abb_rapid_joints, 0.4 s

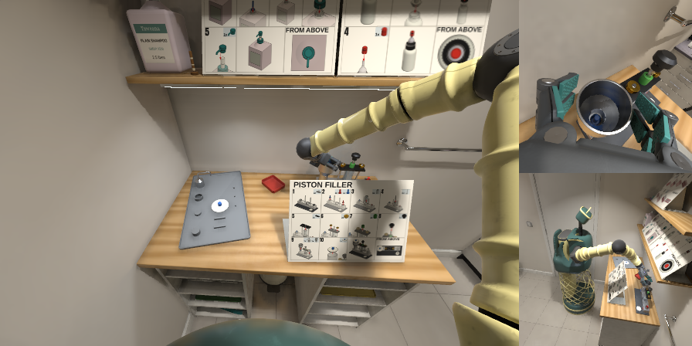R joints 130 23 28 104 68 71 130, 860 -319 168, 50 -64 -58, -78 -62 0, 92. Torso joints 630. Base. Camera 138 2 642, 79 2 -61, 3 -100 0
MoveAbsJ [129.8,23.1,28.5,103.8,68.1,71.2,129.5], vmax, fine, tool0;
g_MoveTo 92.2;
Set_torso [629.9];
Set_base [0.0,0.0,0.0];

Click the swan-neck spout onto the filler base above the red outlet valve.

MoveAbsJ [133.8,24.0,29.9,104.4,70.6,70.9,124.6], vmax, fine, tool0;
